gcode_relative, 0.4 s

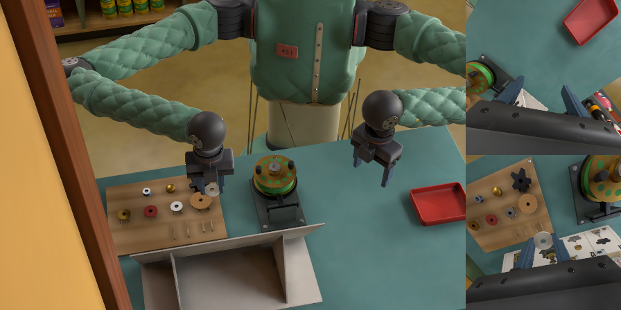R 748 -167 151, -1 0 -100, -24 97 0, 35. L 689 213 203, 0 0 -100, 62 79 0, 75. Camera 1808 104 1514, -65 -13 -75, -16 99 -4

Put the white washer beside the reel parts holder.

T1 G91 G1 X12.5 Y-15.0 Z-38.8 A0.5 B0.0 C4.1 S29.8
T2 G91 G1 X-0.1 Y-0.2 Z0.1
